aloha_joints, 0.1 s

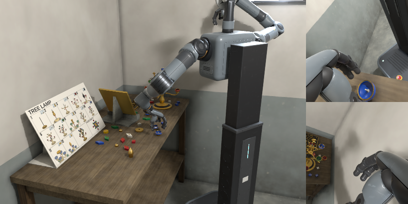R joints 25 94 28 128 104 -97 40, 422 -290 643, 0 1 -100, 99 16 1, 58, tips 17 10 123, 27 84 124, 6 84 124, -13 40 66. L joints -29 64 -11 117 90 -61 -89, 262 330 53, 0 1 -100, 4 100 1, 58, tips 16 -9 123, 27 -84 124, 6 -84 125, -13 -41 66. Torso joints 829. Base. Camera -1132 1182 810, 81 -48 -34, -51 -86 -2
[-0.514, 1.111, -0.187, 2.040, 1.566, -1.056, -1.552, 0.60, 0.016, -0.009, 0.123, 0.027, -0.084, 0.124, 0.006, -0.084, 0.125, -0.013, -0.041, 0.066, 0.445, 1.638, 0.481, 2.230, 1.816, -1.697, 0.702, 0.60, 0.017, 0.010, 0.123, 0.027, 0.084, 0.124, 0.006, 0.084, 0.124, -0.013, 0.040, 0.066, 0.829, 0.000, 0.000, 0.000]

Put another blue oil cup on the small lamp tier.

[-0.497, 1.087, -0.225, 2.004, 1.537, -1.041, -1.570, 0.41, 0.017, -0.020, 0.123, 0.026, -0.073, 0.124, 0.006, -0.074, 0.125, -0.013, -0.041, 0.066, 0.445, 1.638, 0.479, 2.229, 1.816, -1.696, 0.702, 0.60, 0.017, 0.010, 0.123, 0.027, 0.083, 0.124, 0.006, 0.084, 0.124, -0.013, 0.040, 0.066, 0.829, 0.000, 0.000, 0.000]
